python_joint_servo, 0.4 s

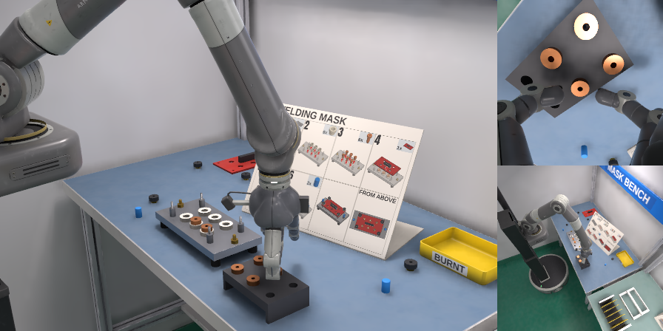R joints 44 46 -6 109 2 30 -106, 391 -385 63, 0 0 -100, 76 65 0, 39, tips 0 -33 158, 30 125 157, 0 30 160, -30 118 162. Torso joints 893. Base. Camera -346 -1154 685, 62 70 -36, 74 -67 -3
arm.servo_j([0.776, 0.805, -0.102, 1.900, 0.041, 0.519, -1.842])
arm.gripper.move(0.039)
arm.move_thumb(0.000, -0.033, 0.158)
arm.move_index(0.030, 0.125, 0.157)
arm.move_middle(0.000, 0.030, 0.160)
arm.move_ring(-0.030, 0.118, 0.162)
torso.move(0.893)
base.move(0.000, 0.000, 0.000)

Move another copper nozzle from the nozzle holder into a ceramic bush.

arm.servo_j([0.779, 0.805, -0.098, 1.907, 0.047, 0.502, -1.839])
arm.gripper.move(0.034)
arm.move_thumb(0.000, -0.028, 0.158)
arm.move_middle(0.000, 0.026, 0.160)
arm.move_ring(-0.030, 0.125, 0.157)
